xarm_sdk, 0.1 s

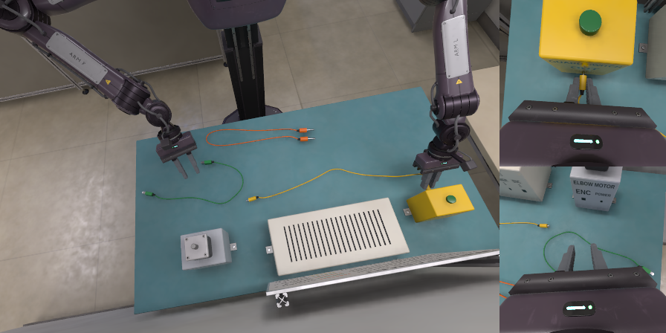R 468 -253 147, 60 16 -79, 26 -97 0, 30. L 629 496 60, 49 -1 -87, -1 -100 0, 13. Base. Camera 787 -49 873, -38 -2 -92, 17 98 -9
right.set_servo_cartesian([467.6, -252.7, 147.1, 179.8, -38.0, 15.1])
right.set_gripper_position(233)
left.set_servo_cartesian([628.6, 496.1, 59.8, 179.8, -29.3, -0.2])
left.set_gripper_position(97)
base.move(0.0, 0.0, 0.0)

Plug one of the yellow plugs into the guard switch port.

right.set_servo_cartesian([467.3, -252.5, 147.3, 179.8, -38.0, 15.1])
left.set_servo_cartesian([632.7, 495.0, 59.7, 179.8, -29.4, -0.3])
left.set_gripper_position(3)
